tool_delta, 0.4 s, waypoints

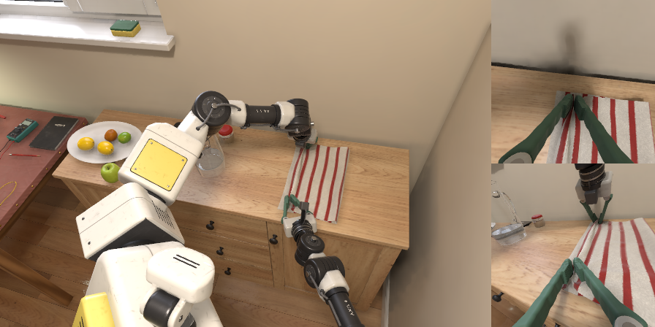R 48 1015 662, -15 33 93, 99 0 16, 2. L 131 1017 923, 16 88 45, 94 0 -34, 3. Camera 1038, -8 77 64, 99 11 0

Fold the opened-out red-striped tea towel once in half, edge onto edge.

R503496501500500500547 L501497499500500500547
